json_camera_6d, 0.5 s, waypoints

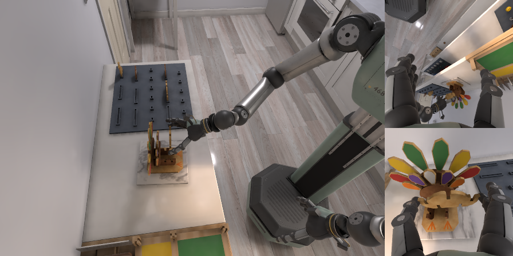R -86 41 969, -89 31 34, -6 -81 58, 116, tips 0 -68 145, 23 79 145, 0 65 147, -23 86 142. L 326 301 749, -34 28 90, -69 57 -44, 126, tips 0 76 145, 23 -74 147, 0 -74 147, -23 -74 147. Base. Camera 954, 4 -58 -81
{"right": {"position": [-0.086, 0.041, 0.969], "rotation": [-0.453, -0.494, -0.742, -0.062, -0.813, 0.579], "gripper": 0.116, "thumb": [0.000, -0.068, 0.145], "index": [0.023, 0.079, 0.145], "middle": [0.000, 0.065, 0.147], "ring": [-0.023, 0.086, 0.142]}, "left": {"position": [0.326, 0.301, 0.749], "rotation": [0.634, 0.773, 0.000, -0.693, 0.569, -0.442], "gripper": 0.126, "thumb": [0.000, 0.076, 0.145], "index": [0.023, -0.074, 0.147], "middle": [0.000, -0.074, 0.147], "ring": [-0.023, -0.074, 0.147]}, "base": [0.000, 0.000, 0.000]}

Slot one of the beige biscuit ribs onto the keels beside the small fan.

{"right": {"position": [-0.103, 0.080, 0.954], "rotation": [-0.455, -0.496, -0.739, -0.055, -0.813, 0.579], "gripper": 0.101, "thumb": [0.000, -0.054, 0.148], "index": [0.023, 0.080, 0.145], "middle": [0.000, 0.042, 0.150], "ring": [-0.023, 0.085, 0.142]}, "left": {"position": [0.326, 0.301, 0.749], "rotation": [0.634, 0.773, 0.000, -0.694, 0.569, -0.442], "gripper": 0.126, "thumb": [0.000, 0.076, 0.145], "index": [0.023, -0.074, 0.147], "middle": [0.000, -0.074, 0.147], "ring": [-0.023, -0.074, 0.147]}, "base": [0.000, 0.000, 0.000]}
